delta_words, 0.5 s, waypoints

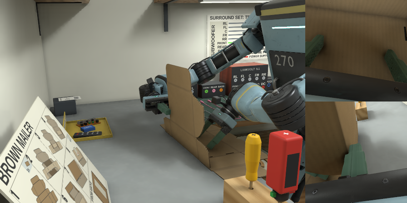R 47 296 1037, 38 14 -92, -92 -1 -38, 0. L 180 392 982, -68 72 -13, -18 0 98, 110. Base. Camera 1230, -1 24 97, 100 3 0

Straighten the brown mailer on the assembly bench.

R right 33 down 10 away 11 tipaway 7 ccw 7 tipleft 3 open 1 L left 1 down 3 near 1 tipaway 0 B500500500
